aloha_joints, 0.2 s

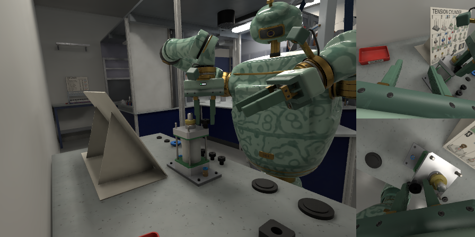R joints 132 19 -106 100 -93 96 10, 472 -47 1015, 1 1 -100, 57 -82 -1, 31. L joints 89 60 -64 128 82 -52 -139, 537 118 1070, 61 -66 -43, -74 -68 0, 56. Torso joints 234. Base. Camera 893 317 1125, -64 -74 -18, -75 66 -5
[1.549, 1.053, -1.113, 2.240, 1.429, -0.913, -2.425, 0.51, 2.304, 0.339, -1.843, 1.739, -1.619, 1.679, 0.177, 0.28, 0.234, 0.000, 0.000, 0.000]

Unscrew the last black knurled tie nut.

[1.549, 1.053, -1.113, 2.240, 1.428, -0.913, -2.425, 0.51, 2.298, 0.336, -1.835, 1.734, -1.630, 1.696, 0.711, 0.28, 0.234, 0.000, 0.000, 0.000]
